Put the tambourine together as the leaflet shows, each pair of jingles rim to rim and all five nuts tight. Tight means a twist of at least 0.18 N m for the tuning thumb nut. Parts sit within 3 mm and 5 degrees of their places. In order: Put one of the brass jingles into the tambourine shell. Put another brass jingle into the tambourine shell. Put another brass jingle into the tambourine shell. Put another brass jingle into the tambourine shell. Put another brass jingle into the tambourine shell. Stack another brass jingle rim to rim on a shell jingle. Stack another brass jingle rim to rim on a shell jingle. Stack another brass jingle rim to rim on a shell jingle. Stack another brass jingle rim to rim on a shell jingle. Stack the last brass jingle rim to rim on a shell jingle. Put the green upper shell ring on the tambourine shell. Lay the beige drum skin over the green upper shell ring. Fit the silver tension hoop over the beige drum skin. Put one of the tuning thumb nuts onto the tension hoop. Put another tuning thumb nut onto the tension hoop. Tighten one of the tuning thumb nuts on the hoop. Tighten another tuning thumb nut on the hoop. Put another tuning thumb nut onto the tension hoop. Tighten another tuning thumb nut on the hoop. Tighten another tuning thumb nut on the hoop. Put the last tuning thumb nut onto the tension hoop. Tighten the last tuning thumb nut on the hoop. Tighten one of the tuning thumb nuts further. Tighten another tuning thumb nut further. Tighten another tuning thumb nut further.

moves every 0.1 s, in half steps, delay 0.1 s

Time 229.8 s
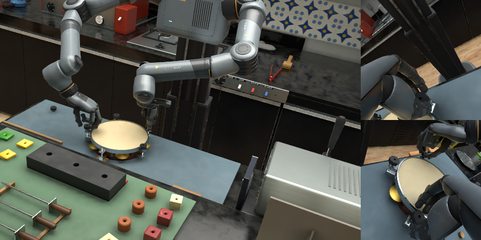C529 R438683550500600499600500509031t517523623i526571625m506570625r487540566e412601626 L496685566500600500475500403017t518471623i525440624m506436624r487459557e566600551

R502496501502420501500t500505500i499493500m500495500 L498494499499592497500t500498500i500501500m500501500
R503498499502446501500i499493499m500495500 L500496500498560499500t500501500i500499500m500499500r500501501
R504498502502492501500t500504500i499494499m500495500 L501498503500506500500t500501500i500498500e494494499
R504498502501538503500t500504500i500498500m500498500e483494523 L500498504500456500500t500502500i500498500m500498500e521500492
R502500501501574503500t500502499i500498499m500499499 L498500504497418501500t500502500i500497500m500497500
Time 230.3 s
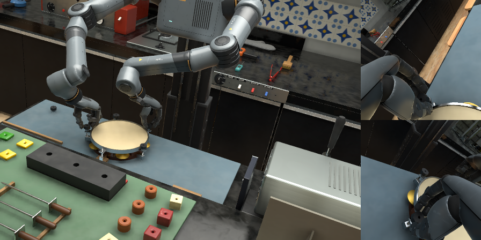C529 R438682550500600500579500561021t517527624i525565625m506565625r487540566e419602613 L496684566500600500422500437020t517474624i525439624m506435624r487459557e553598554

R502500501500594500500t502507498i500497499m500498498r500500498 L500502504499394502500t500504500i500496500m500496500
R503500503500602500500t502510497i500494498m500495498r500500497 L500502504499384502500t500502500e597514484
R504500502500604500500e463484588 L500500504499382502500i500497500
R502500501500604500500r500500497 L501500503499382502500i500496500m500499500r500501504
R502500501499602502500r500500497 L499500502501384503500i500496500m500499500r500501506
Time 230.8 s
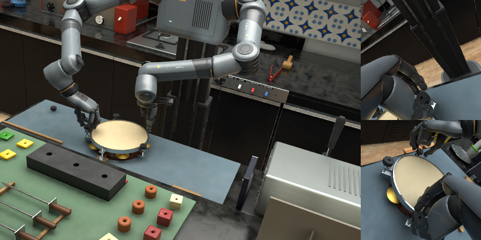C529 R438683551499600501598501481018t517529623i525563624m506564624r487540564e409600632 L495684567501600499507499400028t517477624i525434624m506431624r487459558e574601550

R500500500497592501500 L497500501501396503500m500499500r500501506
R502500501498580499500r500500497e495502559 L497500501499410502500r500500505
R502500501498574499500e511532560 L497502501499414502500i500499500
R503500499498574499500 L495500502498414504500
R503500499497576501500m500495498r500501498 L496500505498414504500e560572571
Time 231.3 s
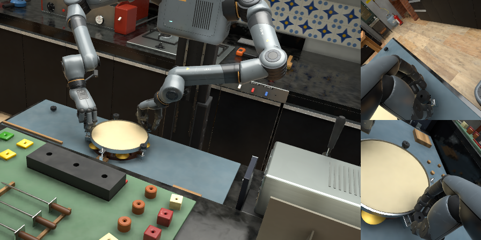C529 R438682551500600501552501414018t517529623i525563624m506565624r487540559e406599650 L495684566502600500586499449030t517477624i526430624m506430624r487460566e597603554

R504500500499582502500 L497500503498408504500r500500501
R503498499499590502500 L498500499497400503500
R502498496499596502500r500501499 L498498499497392503500
R502500496499600502500 L499498497497384501500
R501498498498592504500t501505499i500498500m500497499 L500500496496392500500t500494500i500505500m500505500
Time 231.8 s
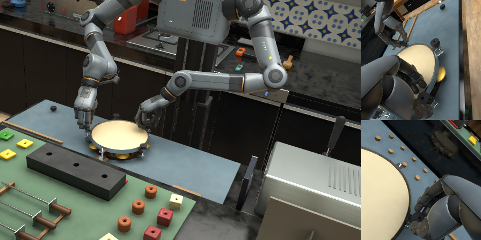C529 R439682550501600501474501403017t516529623i525562624m506564624r487542557e422622661 L494684567500600501593499536031t517477624i526429625m506430624r487460567e606627581

R501498498500574504500t500501500i500499500m500499500r500499500 L501500498496414500500i499509500
R501500498501550503500t500499500i500501500m500501500r500499501 L500500500496444500500t500499500i500505500m500505500
Rt500498500i500502500m500501500 L498500499496474498500i500505500m500505500
R500500500500506500500t500497500i500503500m500502500 Lt501496499i500501500m500501500
R500500500t500497500i500503500m500502499 Lt501491498i500502499m500501499r500500498
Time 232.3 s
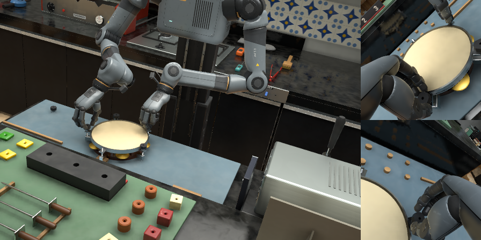C529 R439682550500600500426500433020t516528623i525563624m506566625r487541558e438634656 L495684566500600500551500586023t517475624i525436625m506436625r487460567e596640603

Rt500497500i500503500m500503499 Lt501487497i500503498m500502498r500500497
Ri500504500m500503500r500499503 Lt501487497i500504498r500500497
Rt501498500i500504500r500499506 Li500505499r500500497
R500500500500490500500 L498498499500512500500t502490498r500500497e510494483
R498502499500470500500r500500505 L497498501502536501500r500500497
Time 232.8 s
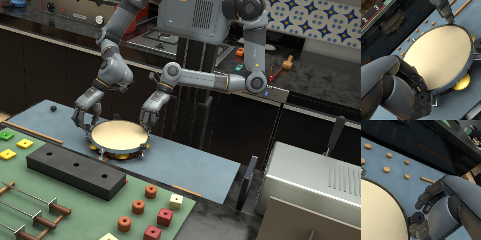C529 R439682550500600500426500433029t517524623i526569624m506570624r487540562e438634657 L495684567501600500552500586019t516472623i525437624m506438623r487460563e597640602

R498502499500444500500t500499501 L497498503502566501500r500500497
R499502502500418500500r500500503e426442528 L497500503500594500500r500500497e549442401
R498502504500404500500 L498500504500610500500
R497500503499404497500 L498500504503612499500t500491498r500499498
R497500501500406496500 L501500503503608499500
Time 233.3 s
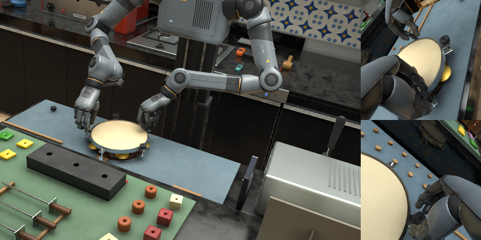C529 R439683551499600501476500403030t517523624i526570624m506570625r487540567e423623661 L495684567500600499594500535018t517472623i525437624m506437623r487460559e606628582

R497500501499414497500 L502498501504598500500
R495498502499422497500 L502498501504590500500t501491498r500499499
R494498504501426498500 L504500500503586499500
R494498504501428498500 L504500500501584498500e430450455
R497498501501430498500 L504498502503582499500
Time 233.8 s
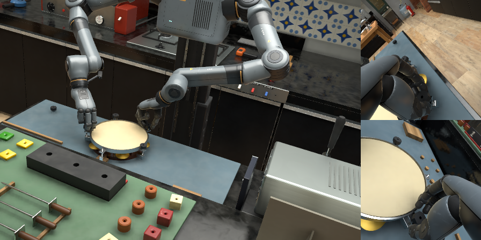C529 R438683551499600500553501415030t517523624i526570624m506570625r487540567e406598649 L495684567500600499585500447018t517471623i525436625m506437623r487458557e596601553

R500496500501420498500 L504498502503592497500
R503496499501406498500 L506498501502608496500
R503496499502398496500 L504498500501616498500
R501496498502396496500 L503498499503616499500
R503496499501396498500 L503498499501616498500e396488512
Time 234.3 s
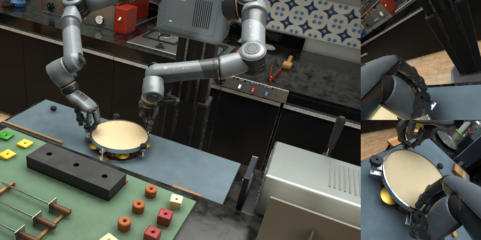C529 R437683551499600500598501480030t517523624i526570624m506570625r487540567e409598633 L495684567500600499508500400018t516471623i525437625m506436623r487458557e573599550

R504498502500396500500t500502500m500499500 L503496499499618497500m500503499r500499500
R502496501502408501500t500506500i500496500m500495500 L503496497499602497500t501496499i500503499m500502499
R503496499502430501500 L503498499498578499500t499500500i500499500m500499500r500501500e450488513
R503498499502470501500t500505500i500496500m500495500 L503498499498534499500t500501500r500501500
R501498503501518503500i500501500m500499500 L502498501498480499500t499501500i500498500m500498500
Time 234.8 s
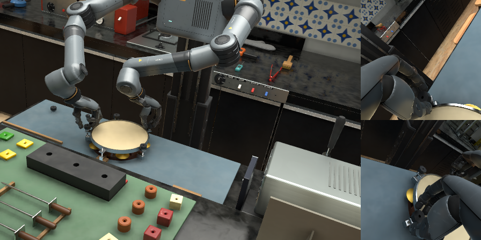C529 R438683550501600499579500561023t517528624i525568625m506567625r487540567e418601613 L495684567500600501422500438020t517472624i525436625m506436623r486458557e552596554

R501500503501558503500t500503499i500499500m500498499r500500499 L501500503497432501500t500501500i500497500m500497500
R501500503500586500500t501507498i500497499m500497498r500500497e462494564 L500502504497402501500t500502500i500496500m500496500e568510480
R501500503500600500500t502509497i500495499m500495498 L500500504499388502500t500503499i500496500
R503500503500604500500r500500497 L500500504499382502500t501503499m500499500e601508484
R503498503500604500500t502508498i500494499m500495499r500500497 L501500503499380502500t501502500
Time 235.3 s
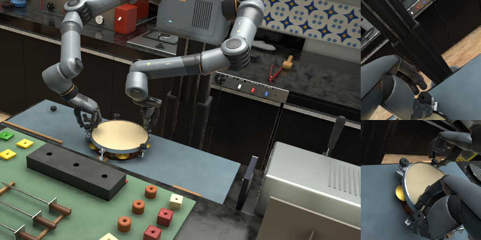C529 R438683550499600500599501510019t516531623i525567624m506565624r487540564e412600625 L495684567501600499474500404028t516476624i525432625m506432623r487458557e564598551

R503500503500604500500r500500497 L501500503499382502500t501500500i500499500m500499500r500501505
R504500502500596500500r500500497 L499500502501390503500m500498501r500502506e598496502
R502500501498582499500t502509498r500500497 L499502502500406504500t500499500r500502506
R504502500498574499500e501512555 L498502499498414504500r500500505
R504500500498572499500m500497499r500501498 L496500500499416502500e568528530
